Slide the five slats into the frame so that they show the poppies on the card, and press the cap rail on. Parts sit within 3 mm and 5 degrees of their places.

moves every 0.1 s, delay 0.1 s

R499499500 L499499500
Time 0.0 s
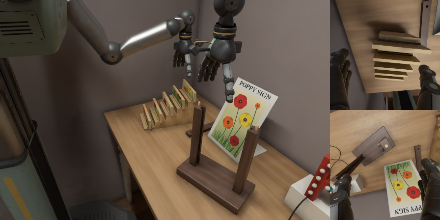C531 R541571401500600500471500596126t500425645i523574647m500574647r477574647e519473335 L524596503500600499529500404126t500576645i523426647m500426647r477426647e443568476

hold
L498499501 B500499500
L498499502 B500498500
L497499502 B501497500
L497499502 B501496500
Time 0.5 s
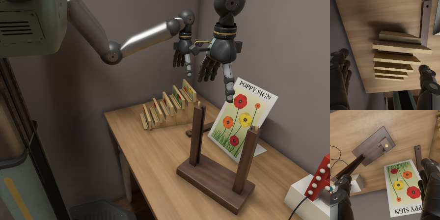C531 R541571401500600500471500596126t500425645i523574647m500574647r477574647e519473335 L524596504500600499529499404126t500576645i523426647m500426647r477426647e443568476

L497499504 B501495500
L497499505 B501494500
L496499505 B501494500
L495499506 B501493500
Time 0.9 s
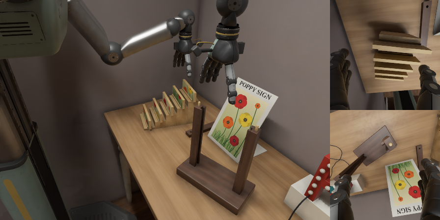C531 R543571398500600500471500596126t500425645i523574647m500574647r477574647e520473333 L524596504500600499529499404126t500576645i523426647m500426647r477426647e444568475

R498499499 L495499507 B501492500
L495500508 B502491500
L495500508 B502490500
L494499509 B502489500
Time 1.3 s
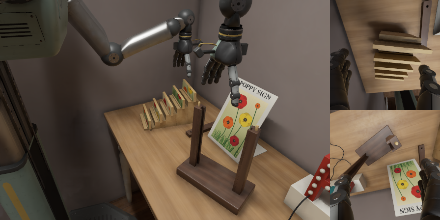C531 R544571395500600500471500596126t500425645i523574647m500574647r477574647e522473330 L524596504500600499529499404126t500576645i523426647m500426647r477426647e445568473

L494499510 B502489500
L493499511 B502488500
L493499512 B502487500
L493499511 B502487500
